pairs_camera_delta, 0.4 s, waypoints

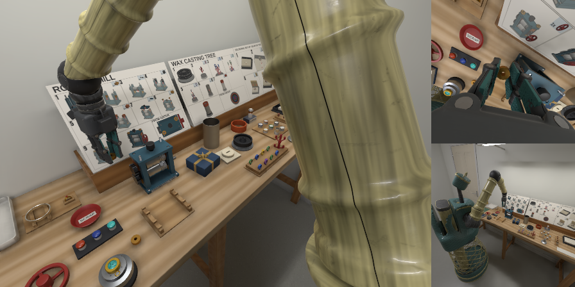R -320 30 611, 0 82 58, 53 -49 69, 22. Base. Head -26 35. Camera 567, 0 -81 -58

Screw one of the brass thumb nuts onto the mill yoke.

position x=+8 y=-3 z=+1 rotation rx=+0.0 ry=-14.3 rz=-10.1 grip=-8 | base forward=+0 left=+0 turn_left=+0.0 | head pan=+0.1 tilt=+0.0
